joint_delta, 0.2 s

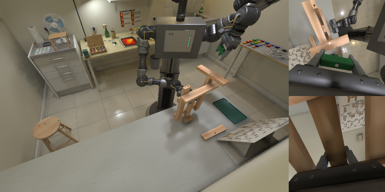R joints 27 8 -89 101 53 -23 13, 480 115 251, 83 56 1, -56 83 0, 48. L joints 150 31 -121 114 -62 57 -94, 402 199 581, -14 -15 -98, -99 -2 15, 75. Torso joints 885. Base. Camera 1135 -186 975, -69 -6 -73, -7 100 -2

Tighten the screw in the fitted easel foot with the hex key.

R499502499493497502507490 L480554498476480604352490 T501 B500500500
